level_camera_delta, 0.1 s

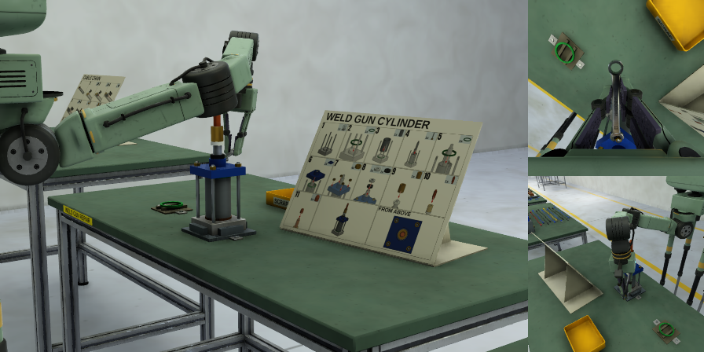R -77 236 1828, -11 99 -1, 98 11 -19, 12. Base. Camera 408, 0 17 99, 100 0 0

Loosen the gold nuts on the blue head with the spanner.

R499499499501500488488 B500500500
